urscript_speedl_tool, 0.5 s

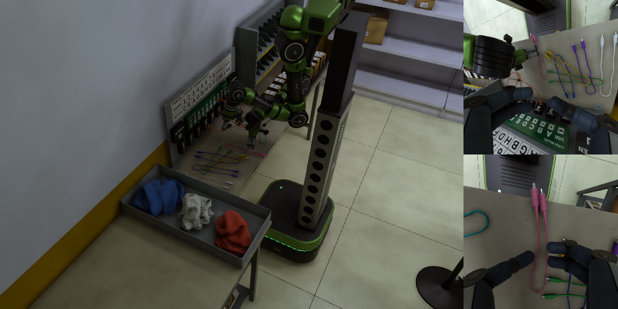R 127 1434 1679, -6 100 -6, -24 -7 -97, 16, tips 0 -17 129, 12 16 130, -12 16 131. L 15 1177 1547, 13 88 45, -63 43 -65, 22, tips 0 20 129, 12 -19 130, -12 -19 131. Base. Camera 1490, 1 67 74, 100 -1 0

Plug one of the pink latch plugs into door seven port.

speedl(in_tool([0.001, 0.000, 0.010, 0.01, 0.02, 0.00]), a=5) # right
rq_move(221) # right
set_thumb([0.000, 0.000, 0.000]) # right
set_index([0.000, 0.000, 0.000]) # right
set_middle([0.000, 0.000, 0.000]) # right
speedl(in_tool([0.000, -0.001, 0.000, 0.00, 0.00, 0.00]), a=5) # left
rq_move(210) # left
set_thumb([0.000, 0.000, 0.000]) # left
set_index([0.000, 0.000, 0.000]) # left
set_middle([0.000, 0.000, 0.000]) # left
set_base([0.000, 0.000, 0.000])
